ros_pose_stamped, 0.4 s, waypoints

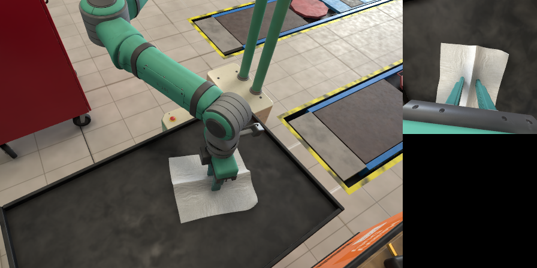R 282 658 925, 0 0 -100, 29 96 0, 34. Camera 502 901 1583, -33 -48 -81, -87 49 6
pose: {position: {x: 0.2821, y: 0.6583, z: 0.9255}, orientation: {x: -0.144, y: -0.990, z: -0.001, w: 0.000}}
gripper: {position: 0.0341}

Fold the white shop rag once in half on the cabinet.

pose: {position: {x: 0.2768, y: 0.6605, z: 0.9243}, orientation: {x: -0.141, y: -0.990, z: -0.001, w: 0.000}}
gripper: {position: 0.0241}
